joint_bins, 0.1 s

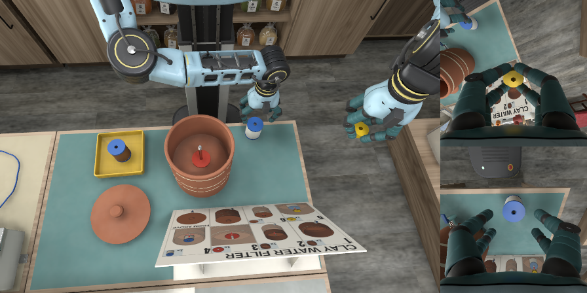R joints 62 -11 -101 83 63 -81 8, 285 145 125, 0 1 -100, 0 100 1, 64, tips 19 -40 131, 19 40 131, -19 40 131, -19 -40 131. L joints 76 64 -67 106 -93 102 108, 459 301 349, 0 0 -100, 38 93 0, 4, tips 20 8 129, 19 -12 130, -19 -13 130, -19 11 130. Torso joints 864. Base. Camera 686 -19 818, -40 5 -92, 7 100 3

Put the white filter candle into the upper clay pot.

127 128 127 126 127 130 127 143 128 128 128 128 127 128 128 127 128 128 129 128 128 128 128 128 128 128 128 0 128 128 128 128 128 128 128 128 128 128 128 128 128 128 128 128
